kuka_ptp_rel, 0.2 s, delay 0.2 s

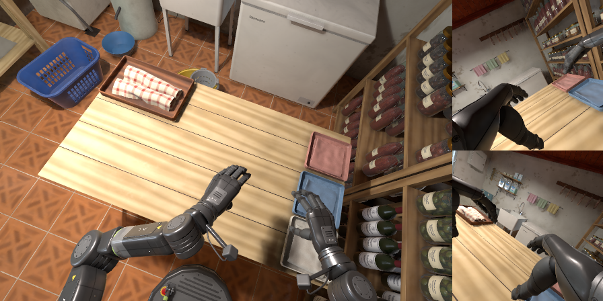R joints 122 48 -127 107 41 -21 87, 573 -134 232, 34 36 -87, 85 27 44, 90, tips 15 -6 124, 21 99 126, 4 99 126, -12 99 121, -28 100 105. L joints 58 23 -43 109 26 -75 48, 571 43 234, 40 -29 -87, -88 13 -45, 90, tips 15 6 124, 21 -99 125, 4 -99 125, -12 -100 121, -28 -99 105. Torso joints 331. Base. Camera 412 84 858, 39 5 -92, 35 -93 9

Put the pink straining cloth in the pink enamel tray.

R: PTP_REL {A1 0.63, A2 1.90, A3 1.52, A4 5.63, A5 -0.01, A6 -5.53, A7 -0.33}
R: GRIP(89.8)
L: PTP_REL {A1 -1.81, A2 4.45, A3 1.95, A4 5.84, A5 2.49, A6 -2.13, A7 -0.18}
L: GRIP(89.7)
SET_torso({t1 1.1})
